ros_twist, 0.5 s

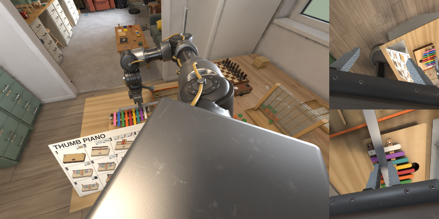R 418 -460 914, -1 0 -100, -61 79 0, 17. L 624 107 1280, 0 0 -100, 0 -100 0, 110. Head -66 52. Camera 81 -70 1498, 25 -56 -79, -91 -41 0

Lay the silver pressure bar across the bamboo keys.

right_twist: {linear: {x: 0.111, y: 0.073, z: -0.028}, angular: {x: 0.00, y: -0.02, z: 0.02}}
right_gripper: {position: 0.000}
left_twist: {linear: {x: 0.000, y: 0.000, z: 0.000}, angular: {x: 0.00, y: 0.00, z: 0.00}}
left_gripper: {position: 0.110}
head: {pan: 0.00, tilt: 0.00}
